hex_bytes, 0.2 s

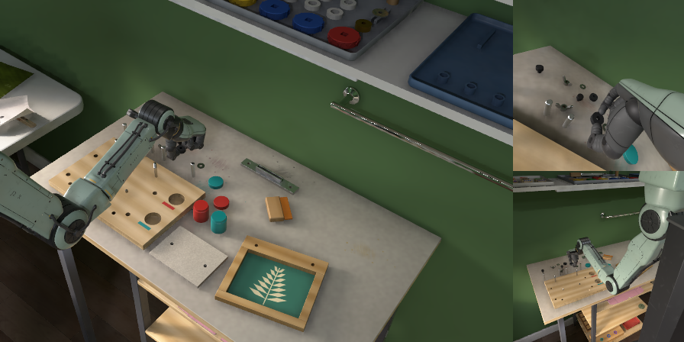R -154 1100 1220, -6 100 7, 60 -2 80, 11, tips 23 35 128, 24 76 131, 8 53 80, -13 50 71. Base. Camera 1148, 4 69 72, 100 -5 0

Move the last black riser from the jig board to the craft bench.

7D58B496C800800800FFF8028107F78037F17F78008007E58008077EE800800800
